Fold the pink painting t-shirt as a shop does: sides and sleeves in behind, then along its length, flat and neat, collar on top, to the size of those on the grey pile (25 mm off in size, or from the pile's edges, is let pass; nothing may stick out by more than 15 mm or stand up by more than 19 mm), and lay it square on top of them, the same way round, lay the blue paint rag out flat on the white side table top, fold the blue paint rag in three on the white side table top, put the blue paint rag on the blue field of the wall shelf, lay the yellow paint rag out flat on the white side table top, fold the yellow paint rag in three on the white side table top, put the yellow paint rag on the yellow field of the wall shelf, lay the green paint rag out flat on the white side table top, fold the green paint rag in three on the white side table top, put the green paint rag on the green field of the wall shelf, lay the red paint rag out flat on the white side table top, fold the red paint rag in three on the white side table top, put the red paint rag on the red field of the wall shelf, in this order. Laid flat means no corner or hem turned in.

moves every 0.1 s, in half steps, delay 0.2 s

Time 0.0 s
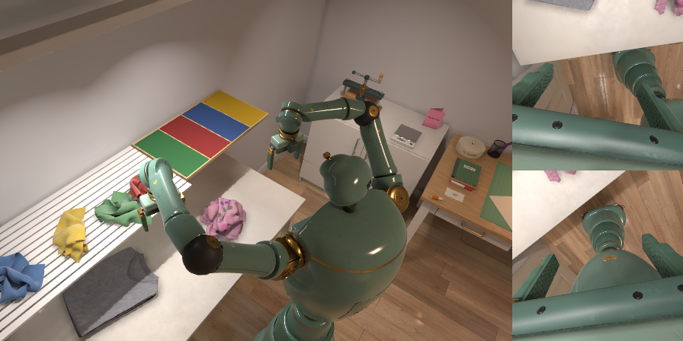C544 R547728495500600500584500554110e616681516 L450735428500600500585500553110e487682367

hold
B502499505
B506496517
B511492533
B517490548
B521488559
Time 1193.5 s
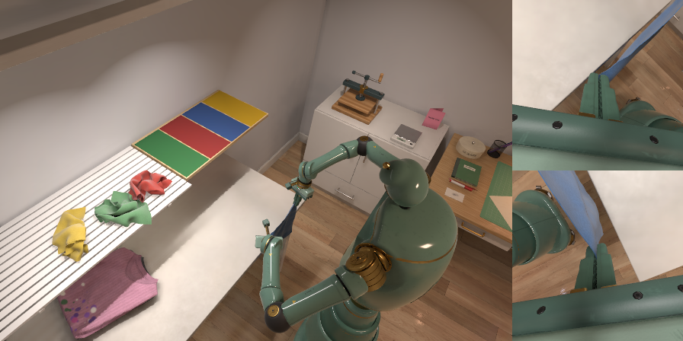C544 R578835535489599491436500577002e649764568 L542835483500575566600501499001e544786375

R502544499e498546508 L500542500e496546500
R500542500e498548508 L502540499e496546500
R500540500e498548508 L502540499e496544500
R500538500e498544508 L500540500e496544500
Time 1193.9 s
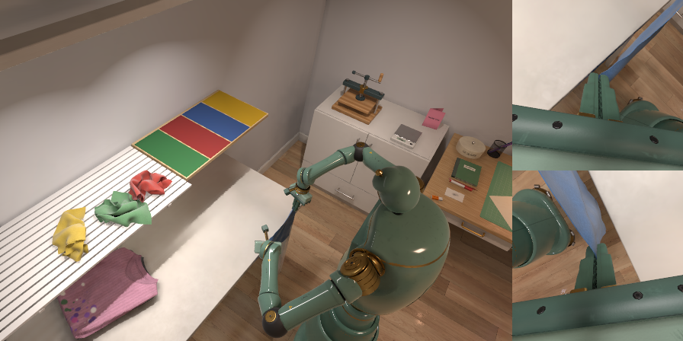C544 R578843535490599491436501577002e648772569 L542844483500575567600501499001e544794375

R502538499e498544508 L500540500e496544500
R502536499e499542510 L502534499e494542499
R502530499e497540511 L502528499e493540500
R500520500e498530508 L500520500e493530500
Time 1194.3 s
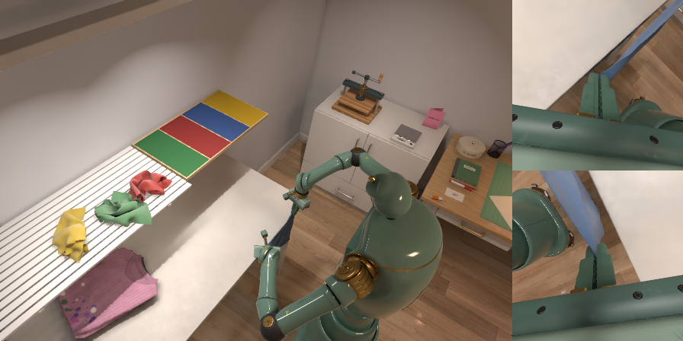C544 R578853535490599491436501577002e647784571 L542853483500575567600501499001e542806375

R500512500 L500512500
R500502500501500502500
hold
hold
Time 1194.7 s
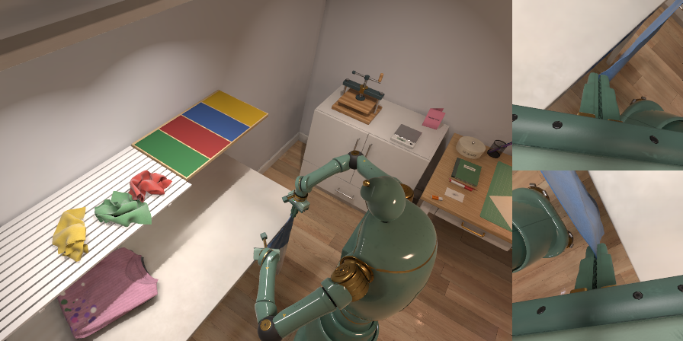C544 R578856535489599491436500577002e647788572 L541856483500575567600501499001e541810375

hold
hold
R502500499 L502500499
hold
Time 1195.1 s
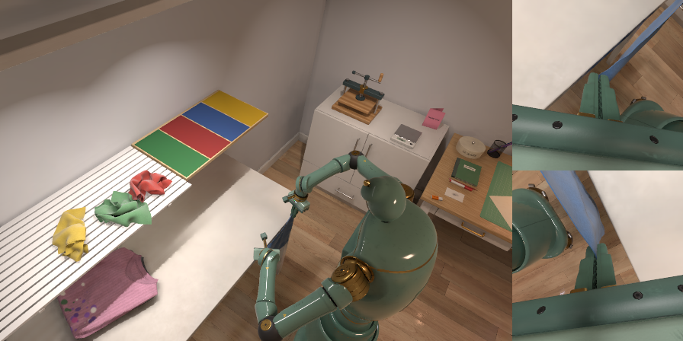C544 R578856535489599491437500577002e647788572 L542856483500575567600501499001e541809375

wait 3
R495504503 L493504504
R487510510 L486510511
R476518518 L476516518
R468522525500498500500 L469520522
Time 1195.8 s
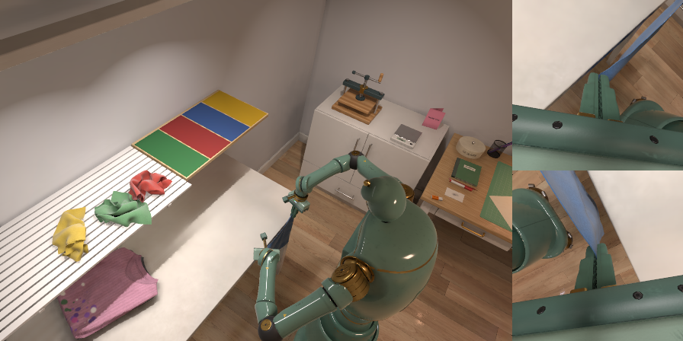C544 R578856535489599491437500577002e647788572 L541856483500575567600501499001e541810375

R466524526 L465522524
R468524527500500500500 L465522527
R465524527502504499500 L464520525498496501500
R464522525503508498500 L463520523496492500500
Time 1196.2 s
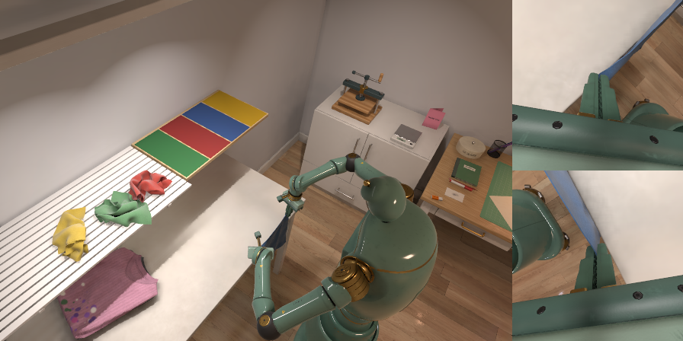C544 R571862541490599491436501577002e642792569 L534861489501575566600500498001e540812382

R464520525505510497500 L463522523493490500500
R464522525505508497500 L464524525493490500500
R472518522503506498500 L472518520494492501500
R482512516502506499500 L481510512496496500500
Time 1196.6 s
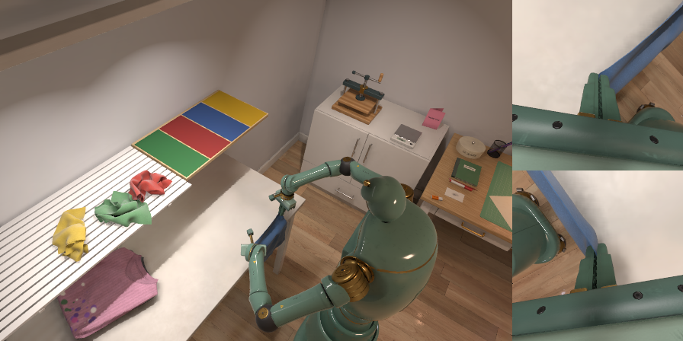C544 R563867547492599493440501580002e634795564 L525866494498577564600500504001e539814390

R493504507 L490502504498498501500
hold
L502500499
hold
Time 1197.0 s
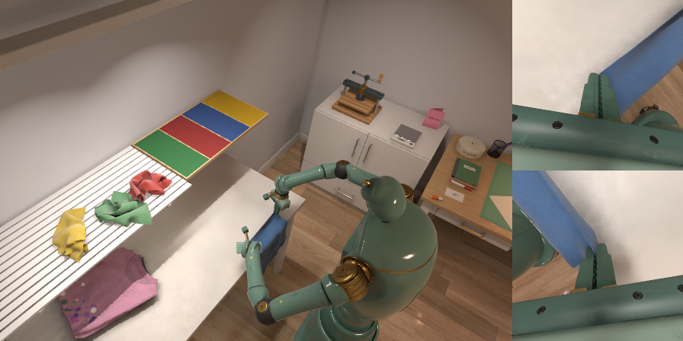C544 R559869549493600494443500582002e632796562 L522869497495579561600500507001e539815393

R500500500
hold
hold
hold
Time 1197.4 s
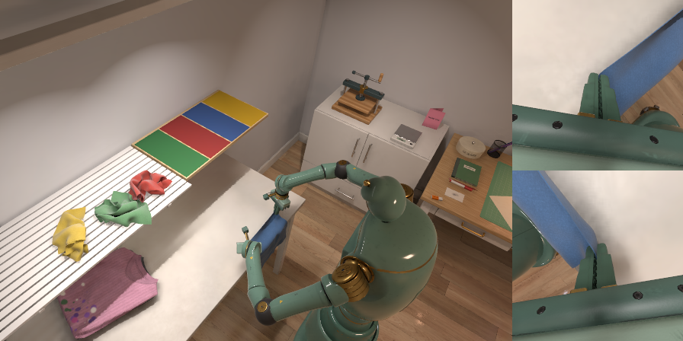C544 R559869550493600495443500582002e632796562 L522869497495579562600501507001e539815393

hold
B502500500
B504500500
B506500500
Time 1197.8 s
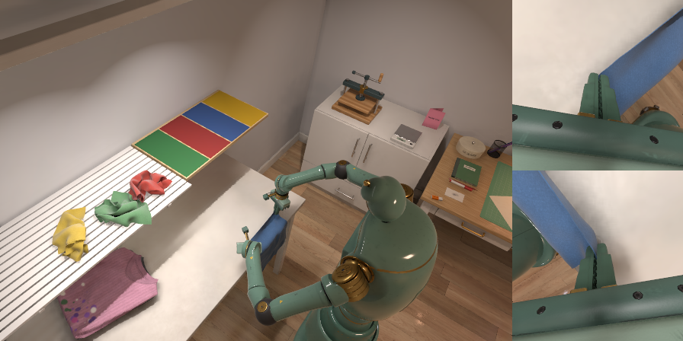C544 R559869549493600494443500582002e632796562 L522869497495579562600501507001e539815393

B508500500
B511500501
B513500501
B514500500
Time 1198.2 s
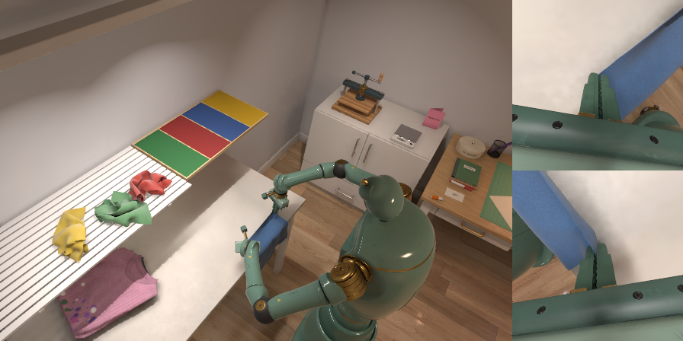C544 R557869551493600495443500582002e629796564 L519869498495579562600501507001e536815395

B516500500
B518501501
B519501501
B520500501
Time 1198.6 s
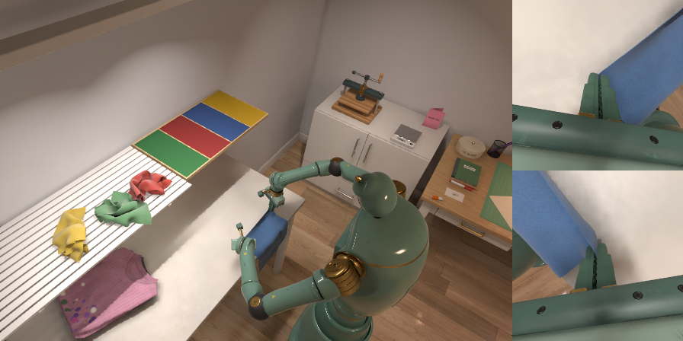C544 R551869555493600495443500582002e623796568 L514869502495579562600501507001e531815399

B522500501
B523500501
B524500501
B524500501
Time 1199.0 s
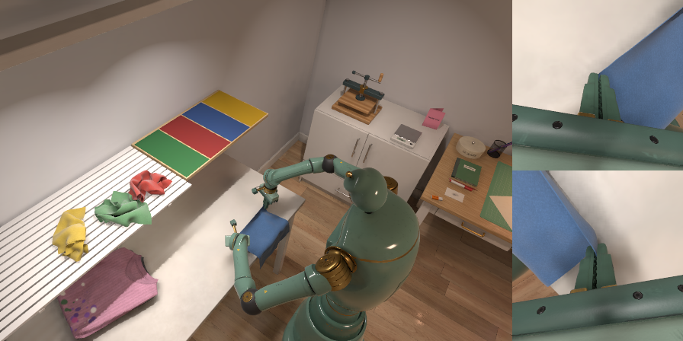C544 R544869559493600494442500582002e617796572 L507869506495579562600501507001e525815403

B525501501
B526501501
B525500501
B525500501
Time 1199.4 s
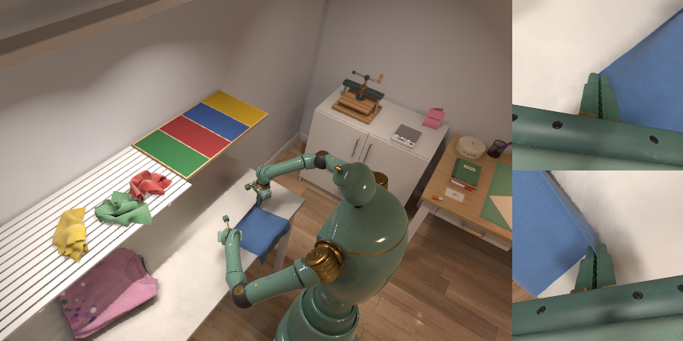C544 R534869566493600494442500582002e605796580 L497869513495579561600501508001e514815410

B525500500
B525500500
B525500501
B524500501
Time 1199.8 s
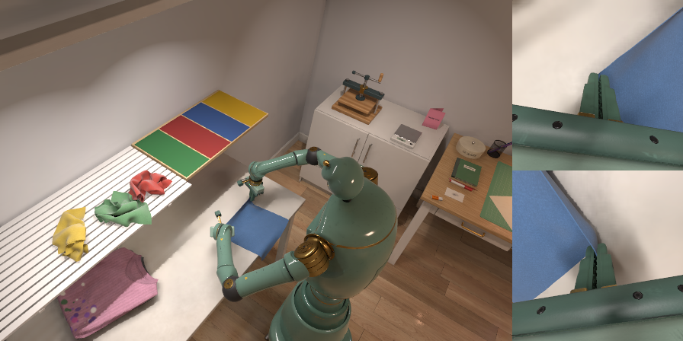C544 R526869571493600494442500582002e599796584 L489869518495579561600501508001e507815415

B522501501
B521501501
B520500501
B518500501
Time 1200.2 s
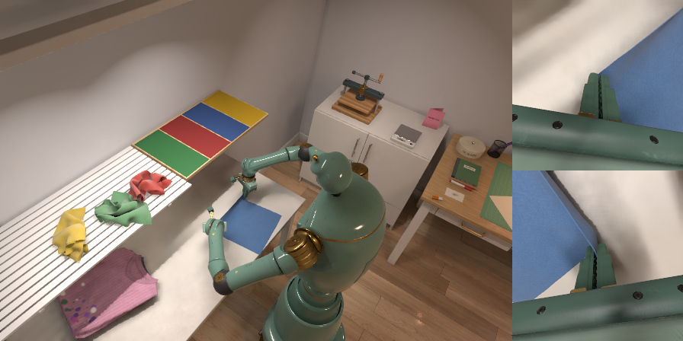C544 R517869577493600494442500581002e590796590 L480869524495579561600501508001e499815420

B517500501
B515500500
B513500500
B511500501
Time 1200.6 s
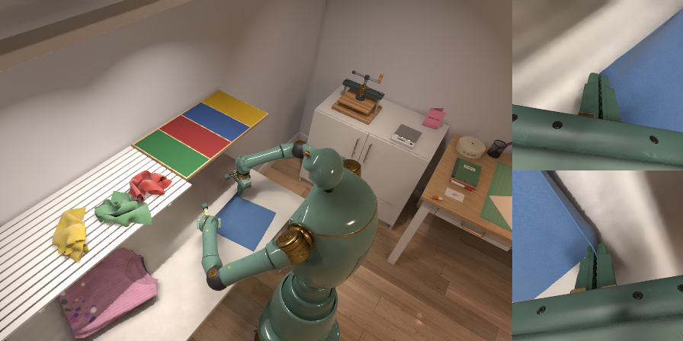C544 R509869582493600494442500581002e581796596 L473869528494579561600501509001e491815426

B509500501
B507500500
B505500500
B503500500
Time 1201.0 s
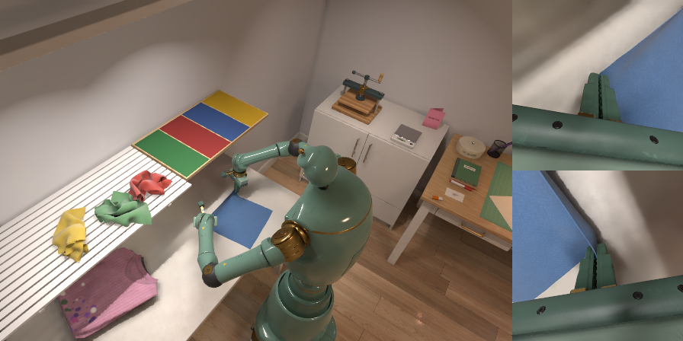C544 R505869584493600494442500581002e578796598 L469869531494579561600501509001e488815428

hold
hold
R498508501 L496506505498500501500
R497518502500498500500 L487514510496502500500
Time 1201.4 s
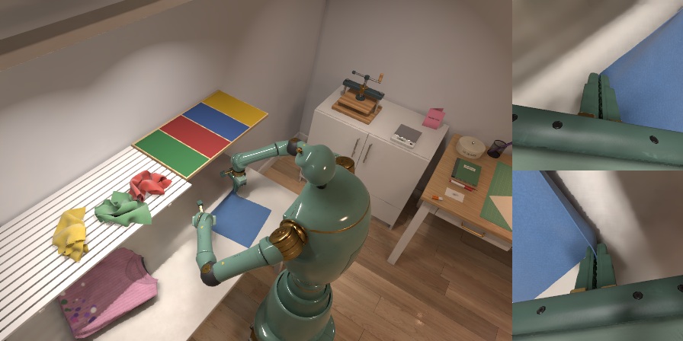C544 R504869585493600494442500581002e577796598 L468869531494579561600501509001e487815428

R495522503 L484518512494502499500
R495520503502498499517 L483518511494502499518
R493512507 L482510504
R490504511501500502534 L481502500500500500519
